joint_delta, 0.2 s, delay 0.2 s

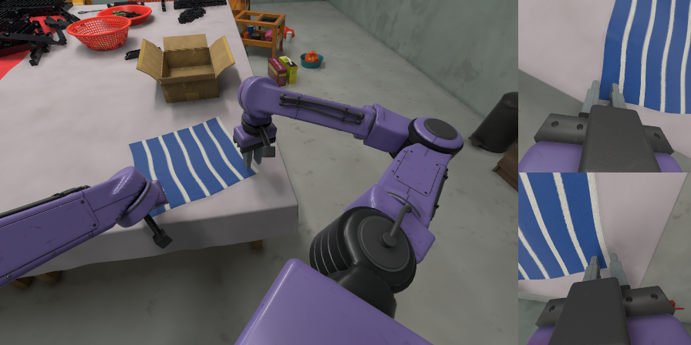R joints 106 102 81 123 -58 -110 82, 388 -451 33, 14 -3 -99, -43 -90 -3, 22. L joints 123 -13 60 85 77 53 -116, 503 -190 36, 53 -26 -81, -43 -90 0, 22. Torso joints 545. Camera 96 -65 510, 39 -55 -74, -82 -57 0

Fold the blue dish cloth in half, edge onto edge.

R492506476504464539482500 L483491485496481486523500
